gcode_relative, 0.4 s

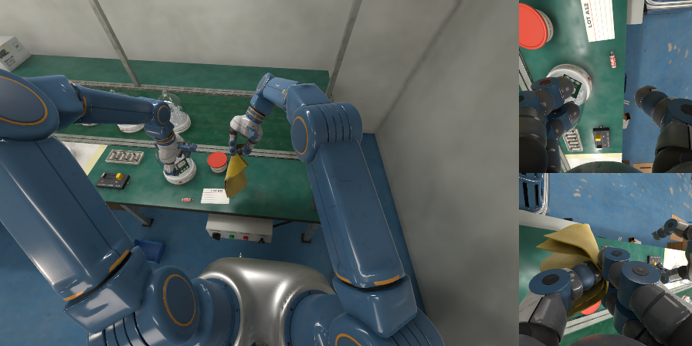R 494 136 321, -47 50 -73, 0 82 57, 0, tips 0 -15 115, 16 2 117, -17 2 117. L 459 332 268, 0 0 -100, -100 0 0, 56, tips 0 40 116, 15 -39 117, -15 -38 117. Camera 51 7 849, 56 6 -83, 10 -99 0

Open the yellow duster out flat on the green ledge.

T1 G91 G1 X5.5 Y-6.8 Z-30.0 A0.0 B0.0 C12.4 S0.0
T2 G91 G1 X0.0 Y0.0 Z0.0 A0.0 B0.0 C0.0 S56.3
